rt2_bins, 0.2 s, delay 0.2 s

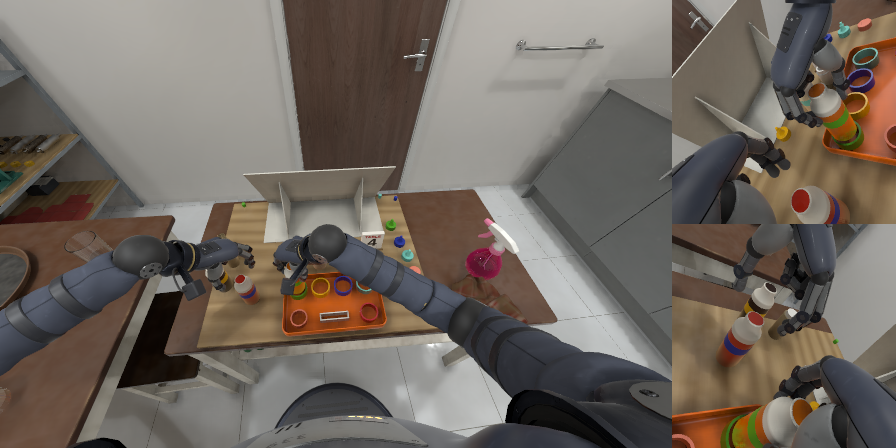R 444 76 129, 0 0 -100, 61 79 0, 37, tips 15 19 124, 24 72 125, 6 71 125, -10 42 56, -22 42 51. L 436 214 159, -1 1 -100, -74 67 1, 65, tips 15 -6 125, 24 -87 126, 6 -87 125, -10 -41 66, -21 -39 60. Base. Camera 127 -6 702, 63 -6 -77, -9 -100 0

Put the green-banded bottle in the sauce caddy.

0 128 128 125 128 132 128 196 128 128 128 128 128 128 128 128 128 128 128 128 128 128 128 128 128 128 128 128 128 80 128 128 128 128 128 128 128 128 128 128 128 128 128 128 128 128 128 128
